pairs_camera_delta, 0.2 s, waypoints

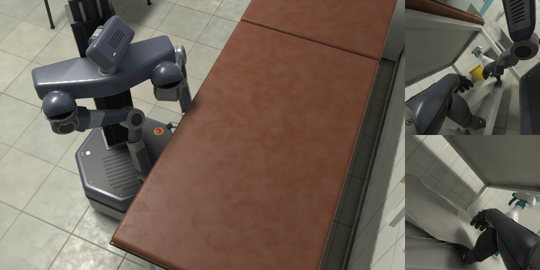R -79 358 1972, 49 81 34, 54 3 -84, 57, tips 17 11 122, 21 82 125, 4 82 125, -12 83 121, -27 85 109. L -54 134 2066, 7 97 23, -8 -22 97, 80, tips 15 1 125, 21 -94 126, 4 -94 125, -13 -95 122, -28 -96 107. Camera 2073, 0 -57 -82

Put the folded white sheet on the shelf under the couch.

R: position x=-4 y=+2 z=-3 rotation rx=+0.0 ry=-0.2 rz=+0.1 grip=+10 thumb thumb_x=-2 thumb_y=-10 thumb_z=-1 index index_x=+0 index_y=+1 index_z=+0 middle middle_x=+0 middle_y=+0 middle_z=-1 ring ring_x=+0 ring_y=+0 ring_z=+0 | L: position x=+0 y=+0 z=+0 rotation rx=-0.1 ry=+0.0 rz=+0.2 grip=+1 thumb thumb_x=+0 thumb_y=+0 thumb_z=+0 index index_x=+0 index_y=+0 index_z=+0 middle middle_x=+0 middle_y=+0 middle_z=+0 ring ring_x=+0 ring_y=+0 ring_z=+0
